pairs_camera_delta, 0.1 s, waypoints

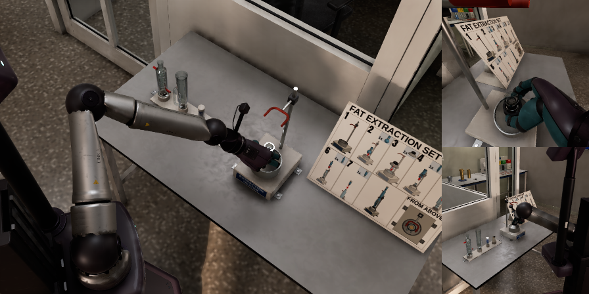R 145 23 1425, 33 9 94, 79 52 -33, 38, tips 16 19 124, 24 73 125, 6 73 125, -10 42 56, -22 41 51. Camera 1313, 3 -56 -83

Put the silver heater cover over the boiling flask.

position x=-1 y=+1 z=+2 rotation rx=+0.0 ry=-0.4 rz=+0.4 grip=-14 thumb thumb_x=+2 thumb_y=+23 thumb_z=-6 index index_x=-2 index_y=-12 index_z=-3 middle middle_x=-1 middle_y=-11 middle_z=-3 ring ring_x=+1 ring_y=-1 ring_z=+1 little little_x=+1 little_y=+0 little_z=+1
